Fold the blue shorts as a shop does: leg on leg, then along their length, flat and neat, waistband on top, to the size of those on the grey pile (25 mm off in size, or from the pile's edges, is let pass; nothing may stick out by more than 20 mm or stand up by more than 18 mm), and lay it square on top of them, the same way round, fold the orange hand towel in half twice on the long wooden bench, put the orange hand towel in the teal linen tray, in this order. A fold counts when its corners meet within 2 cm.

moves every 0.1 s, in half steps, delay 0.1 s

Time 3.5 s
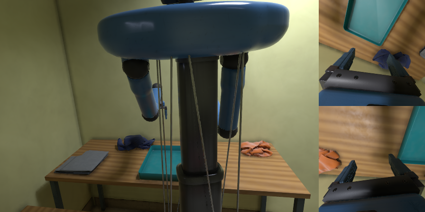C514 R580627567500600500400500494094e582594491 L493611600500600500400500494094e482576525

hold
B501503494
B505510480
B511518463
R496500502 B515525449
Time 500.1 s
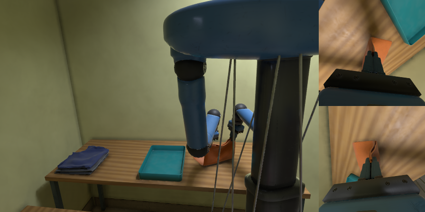C514 R613642556489597522538525411007e633598466 L568642536491597523461475589005e537597453

R510522480492500497500 L508524481492500497500
R505516487 L504516485
R502510491497500500500 L503508490497500498500
R501504496
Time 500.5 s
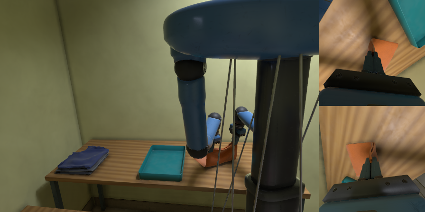C514 R615647552491598518539521410007e633598463 L570647532493598519460480589005e536597451

R501500498498500499500 L501500498
R500500500
hold
hold
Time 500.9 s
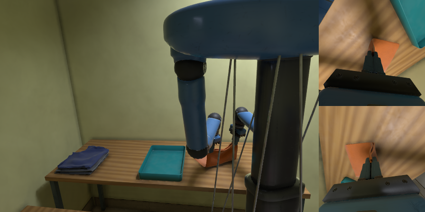C514 R615647552491598517539520410007e633598463 L570647532494598519460480590005e536597451

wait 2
R499498502 L498498503
R499496504 L498496506
R498494509 L496492512
R496494512 L494490518
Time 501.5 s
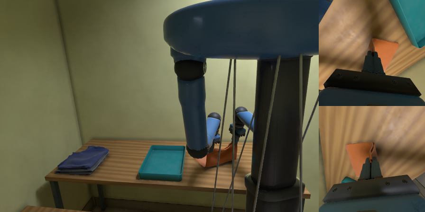C514 R615647553491598518539520410007e633598464 L570647533494598519460480590005e536597452

R492494517 L491490524497502500500
R491494521497500500500 L489494527
R493498522496500499500 L487498530498500499500
R493502522 L487502530497500498500
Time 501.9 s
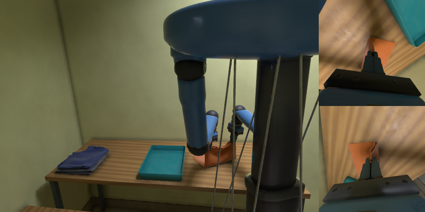C514 R614646557491598516539519410007e632598468 L568645539494598518461481590005e537596456

R493504522497500498500 L489504530
R493506522 L491506531496500499500
R493508522496500499500 L491506531
R494510523496500499500 L489508530497500498500
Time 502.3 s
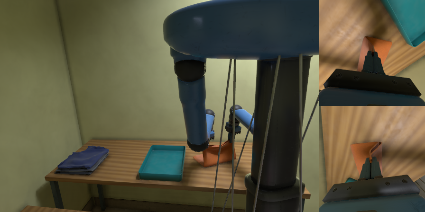C514 R612647562492599514539516409007e631597474 L565646546495599515461484591005e538594462

R494510523497500498500 L491512528497500498500
R493512522497500498500 L490516525494500498500
R494516521494500498500 L491518524494500498500
R494520521494500498500 L491518524497500498500
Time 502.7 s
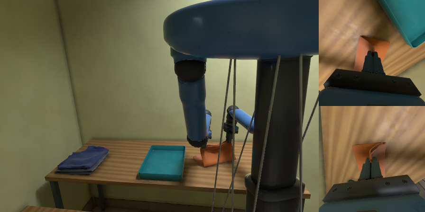C514 R611649567493599511539513409007e629595481 L563649551496599512460487591005e539592468

R493520522495500496500 L494520521497500498500
R494522521495500496500 L495522519494500498500
R494522521496500499500 L495524519494500498500
R492522519496500499500 L494524521495500496500
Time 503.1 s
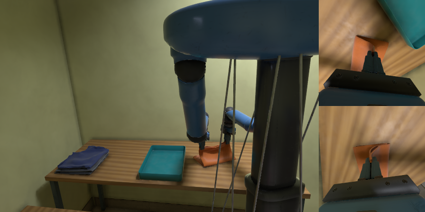C514 R609655572495600507539508408007e628592489 L562654556498600508460492591005e540589475

R494522518494500498500 L494524521495500496500
R494524518 L495524519494500498500
R494524518497500498500 L495524519496500499500
R495522516495500496500 L495524516496500499500
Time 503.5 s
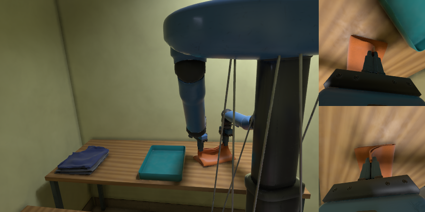C514 R608661576497600503539504408007e626589496 L560660561500600504460496592005e540586482

R496520515494500498500 L495522513495500496500
R497518513496500499500 L496520512495500496500
R498512509 L497514510
R498506506498500499500 L498506506
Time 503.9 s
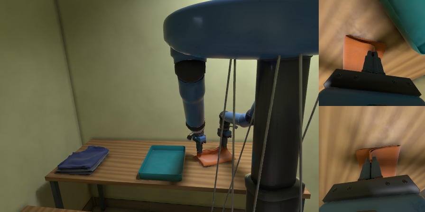C514 R607665579498600500540501408007e624584504 L559665564502600501460500592005e541581489

hold
hold
hold
L500500500
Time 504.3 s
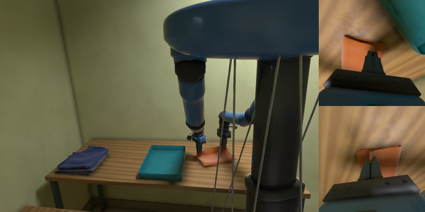C514 R607666580498600499540500408007e623583506 L559666565502600501460500592005e541580491

hold
hold
hold
R500502500 L500500500
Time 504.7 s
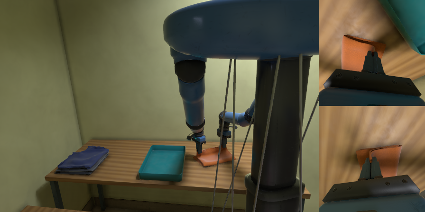C514 R607666580498600499540500408007e624583506 L559666565502600501460500592005e541579491

R500504500 L499502502
R500506503500498500500 L498506503
R499508504 L499508504
R499510507 L499510504497500500500
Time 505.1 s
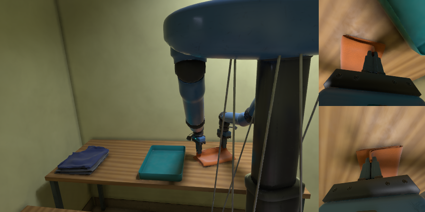C514 R607667580498600499540500408007e623582507 L559666565502600501460500592005e541578492

R498508509 L499508504
R498506506 L498506503
R499504502 L499504502
hold
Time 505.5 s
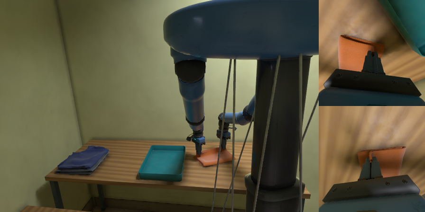C514 R606669582498600499540500408007e623580510 L559669566501600500460501592005e542575496

hold
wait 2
R500500500500500500540 L500500500500500500540
R500500500500500500540 L500500500500500500540
R500500500500500500540 L500500500498500499540
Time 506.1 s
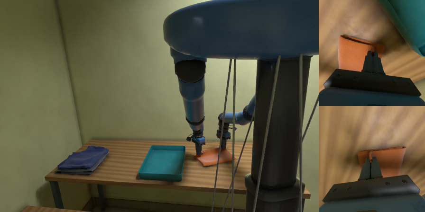C514 R606669582498600499540500408007e623580510 L559669566501600500460500592005e542575496

R500498500500500500540 L500500500498500499540
R500498500500500500540 L498498499500500500540
R501500498500500500540 L498498499500500500540
R501500498500500500532 L501500498500500500540
